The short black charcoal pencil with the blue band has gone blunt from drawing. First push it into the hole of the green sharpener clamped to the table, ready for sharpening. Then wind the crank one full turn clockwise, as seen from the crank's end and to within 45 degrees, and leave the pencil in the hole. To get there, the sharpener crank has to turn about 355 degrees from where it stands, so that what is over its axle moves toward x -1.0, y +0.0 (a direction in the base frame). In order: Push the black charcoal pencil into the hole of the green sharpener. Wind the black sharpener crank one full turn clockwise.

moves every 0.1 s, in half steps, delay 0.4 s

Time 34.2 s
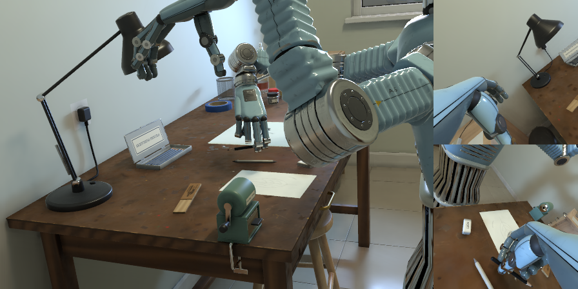C517 R519602583496596529511529405001t514575627i524592625m507595625r490562589l486564575e582565619 L484530468500600500592500462108t516477626i525345627m507345627r489344622l472344603e534543411

R506494451503470500500e469482479
R504494452504472504500e471476481
R506494451506472506500e474484481
R507494449505472509500e474490478
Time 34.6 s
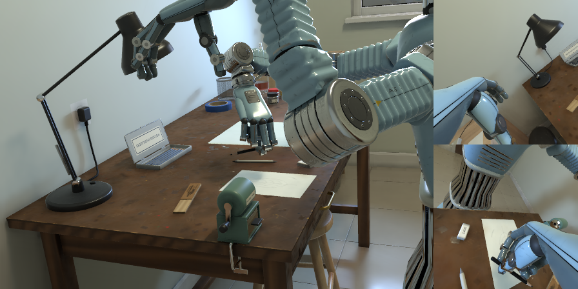C517 R520600572488594531532533411001t514575627i524592625m507595625r490562589l486564575e575562615 L484530468500600500592500462108t516477626i525345627m507345627r489344622l472344603e534543411

R506496448507472510500e474484478
R506496448507472510500e472474477
R509496445505472509500e471480472
R507494444505472509500e470488468
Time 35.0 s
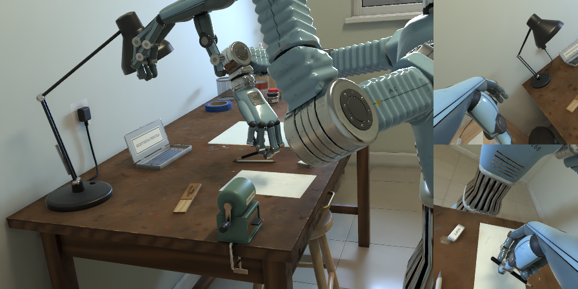C517 R521599561479593531550537422001t514575627i524592625m507595625r490562589l486564575e568558611 L484530468500600500592500462108t516477626i525345627m507345627r489344622l472344603e534543411

R504494444505472509500
R503494445505472509500
R501498446505472509500
R501498452505476509500
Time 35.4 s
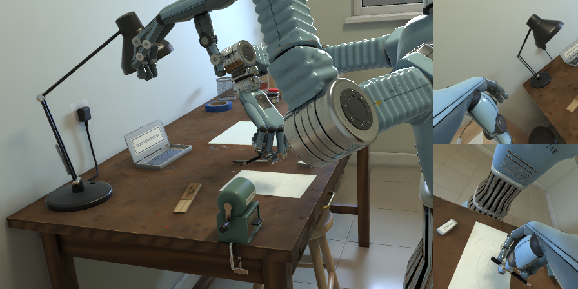C517 R522598549466589530563545436001t514575627i524592625m507595625r490562589l486564575e562554605 L484530468500600500592500462108t516477626i525345627m507345627r489344622l472344603e534543411

R500496459504482507500
R501498469504486504500e485486473
R501500477503490503500e489482483
R500500489500494503500e496488493
